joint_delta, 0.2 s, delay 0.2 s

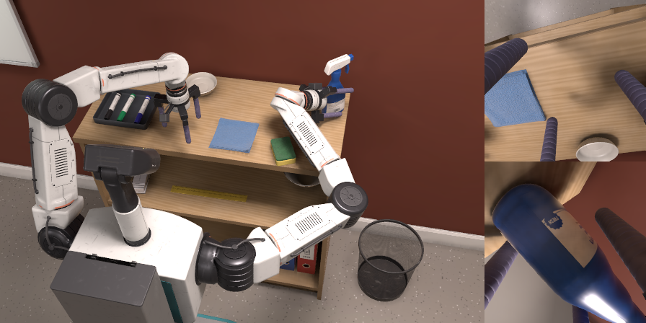R joints 80 48 109 91 -126 -111 114, 809 -428 438, 64 -65 -41, 71 70 0, 96. L joints 157 4 31 95 6 -80 57, 559 51 466, 0 0 -100, 0 100 0, 116. Torso joints 542. Camera -610 -492 1731, 63 19 -75, 23 -97 -6

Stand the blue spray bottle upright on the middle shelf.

R502500498495498507495486
